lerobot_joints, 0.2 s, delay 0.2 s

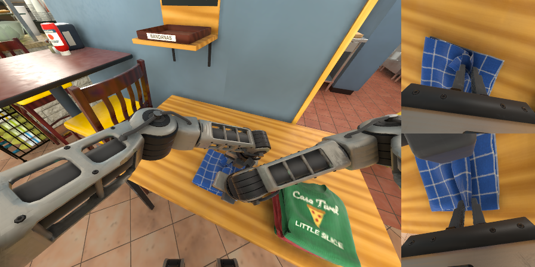R joints 76 34 -117 128 -145 70 -47, 326 -84 31, 34 12 -93, -35 -90 -24, 16. L joints 77 -22 -113 55 -109 75 63, 438 -134 29, 29 15 -95, -35 -90 -25, 14. Torso joints 446. Base. Head 0 45. Camera 121 0 522, 71 0 -71, 0 -100 0
{"right_j1.pos": 75.7, "right_j2.pos": 34.2, "right_j3.pos": -117.3, "right_j4.pos": 128.0, "right_j5.pos": -145.2, "right_j6.pos": 70.1, "right_j7.pos": -47.0, "right_grip.pos": 15, "left_j1.pos": 77.0, "left_j2.pos": -21.8, "left_j3.pos": -112.7, "left_j4.pos": 55.4, "left_j5.pos": -108.8, "left_j6.pos": 75.3, "left_j7.pos": 62.5, "left_grip.pos": 13, "t1.pos": 446.2, "forward.pos": 0.0, "left.pos": 0.0, "turn_left.pos": 0.0, "pan.pos": 0.0, "tilt.pos": 45.0}

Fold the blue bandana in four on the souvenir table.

{"right_j1.pos": 77.1, "right_j2.pos": 32.2, "right_j3.pos": -116.6, "right_j4.pos": 127.7, "right_j5.pos": -140.4, "right_j6.pos": 73.4, "right_j7.pos": -47.8, "right_grip.pos": 19, "left_j1.pos": 77.9, "left_j2.pos": -18.6, "left_j3.pos": -110.8, "left_j4.pos": 59.6, "left_j5.pos": -108.2, "left_j6.pos": 73.2, "left_j7.pos": 63.1, "left_grip.pos": 19, "t1.pos": 446.2, "forward.pos": 0.0, "left.pos": 0.0, "turn_left.pos": 0.0, "pan.pos": 0.0, "tilt.pos": 45.0}
